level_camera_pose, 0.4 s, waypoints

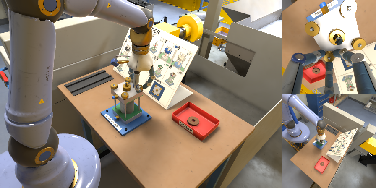R 8 482 631, 0 100 0, 28 0 96, 21, tips 0 -19 146, 16 9 146, -16 9 146. Base. Camera 646, 2 64 77, 100 -3 0
R502620408500600500528500596021t500500500i500500500m500500500 B500500500

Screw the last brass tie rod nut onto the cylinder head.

R502620408500600500586500551006t500510496i487492493m511493494
